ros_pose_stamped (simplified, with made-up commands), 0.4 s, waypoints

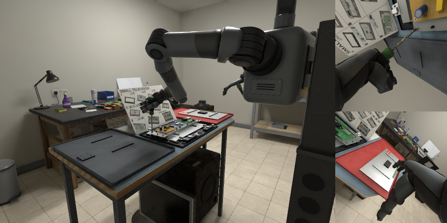R 469 -515 183, 0 0 -100, 98 21 0, 96, tips 17 -26 116, 31 121 114, 6 122 115, -20 122 111. L 590 264 170, -9 96 -25, -92 2 39, 0, tips 23 -36 94, 25 -44 67, 6 -38 65, -13 -36 58. Base. Camera -163 804 370, 70 -68 -22, -70 -72 -1
right_pose: {position: {x: 0.4691, y: -0.5151, z: 0.1829}, orientation: {x: -0.628, y: -0.778, z: -0.001, w: 0.000}}
right_gripper: {position: 0.0960}
right_thumb: {thumb_x: 0.0165, thumb_y: -0.0264, thumb_z: 0.1159}
right_index: {index_x: 0.0307, index_y: 0.1208, index_z: 0.1138}
right_middle: {middle_x: 0.0056, middle_y: 0.1223, middle_z: 0.1150}
right_ring: {ring_x: -0.0195, ring_y: 0.1219, ring_z: 0.1113}
left_pose: {position: {x: 0.5901, y: 0.2640, z: 0.1701}, orientation: {x: -0.460, y: 0.644, z: 0.527, w: 0.309}}
left_gripper: {position: 0.0000}
left_thumb: {thumb_x: 0.0227, thumb_y: -0.0356, thumb_z: 0.0935}
left_index: {index_x: 0.0248, index_y: -0.0436, index_z: 0.0672}
left_middle: {middle_x: 0.0056, middle_y: -0.0383, middle_z: 0.0650}
left_ring: {ring_x: -0.0129, ring_y: -0.0364, ring_z: 0.0584}
base: {forward: 0.0000, left: 0.0000, turn_left: 0.000}

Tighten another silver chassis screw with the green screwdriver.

right_pose: {position: {x: 0.4683, y: -0.5157, z: 0.1834}, orientation: {x: -0.630, y: -0.776, z: 0.000, w: 0.000}}
right_thumb: {thumb_x: 0.0163, thumb_y: -0.0298, thumb_z: 0.1141}
right_index: {index_x: 0.0303, index_y: 0.1205, index_z: 0.1144}
right_middle: {middle_x: 0.0056, middle_y: 0.1223, middle_z: 0.1151}
right_ring: {ring_x: -0.0200, ring_y: 0.1217, ring_z: 0.1113}
left_pose: {position: {x: 0.6113, y: 0.2643, z: 0.1701}, orientation: {x: -0.360, y: 0.705, z: 0.476, w: 0.383}}
left_thumb: {thumb_x: 0.0227, thumb_y: -0.0361, thumb_z: 0.0937}
left_index: {index_x: 0.0248, index_y: -0.0451, index_z: 0.0639}
left_middle: {middle_x: 0.0056, middle_y: -0.0434, middle_z: 0.0651}
left_ring: {ring_x: -0.0129, ring_y: -0.0395, ring_z: 0.0606}
base: {forward: 0.0000, left: 0.0001, turn_left: -0.001}
